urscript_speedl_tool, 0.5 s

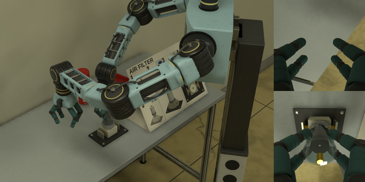R -115 1232 1523, 0 100 0, 70 -1 72, 28, tips 20 -21 130, 19 23 130, -19 24 131, -19 -22 131. L -258 1120 1352, 0 100 0, 94 0 -35, 47, tips 19 31 131, 19 -31 131, -19 -31 131, -19 31 131. Base. Camera 2161, 0 59 81, 100 -1 0

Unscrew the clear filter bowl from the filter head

speedl(in_tool([0.000, 0.001, 0.000, 0.00, 0.00, 0.12]), a=5) # right
rq_move(165) # right
set_thumb([0.005, -0.077, 0.031]) # right
set_index([-0.002, 0.103, 0.057]) # right
set_middle([-0.002, 0.106, 0.058]) # right
set_ring([-0.002, -0.104, 0.058]) # right
speedl(in_tool([0.000, 0.000, 0.000, 0.00, 0.00, 0.00]), a=5) # left
rq_move(149) # left
set_thumb([0.000, 0.000, 0.000]) # left
set_index([0.000, 0.000, 0.000]) # left
set_middle([0.000, 0.000, 0.000]) # left
set_ring([0.000, 0.000, 0.000]) # left
set_base([0.000, 0.000, 0.000])
